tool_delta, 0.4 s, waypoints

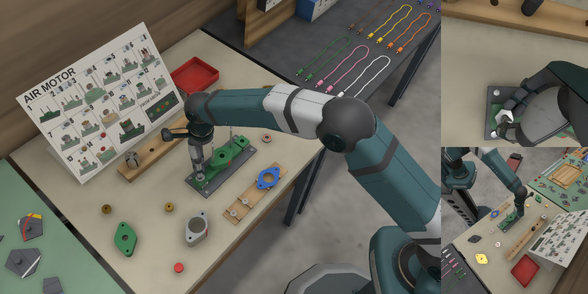R -60 902 551, 9 80 -59, -14 59 79, 21, tips 15 28 124, 22 62 125, 3 65 126. Base. Camera 964, 0 82 58, 100 0 0

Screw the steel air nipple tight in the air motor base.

R501494500489476455521t500489500i500515500m500511500 B500500500
